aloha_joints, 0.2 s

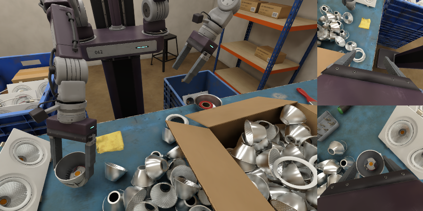R joints -3 67 58 -24 35 50, 662 -222 91, 38 -22 -90, -50 -87 0, 87. L joints 19 37 95 35 65 -129, 449 177 212, 0 -55 -84, -100 0 0, 100. Torso joints 726. Camera 972 -69 512, -75 22 -63, 29 96 -1
[0.329, 0.640, 1.653, 0.608, 1.137, -2.244, 0.91, -0.045, 1.171, 1.013, -0.424, 0.608, 0.877, 0.79, 0.726]

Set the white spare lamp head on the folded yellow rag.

[0.329, 0.641, 1.651, 0.608, 1.137, -2.244, 0.91, -0.044, 1.133, 1.033, -0.413, 0.627, 0.864, 0.71, 0.726]
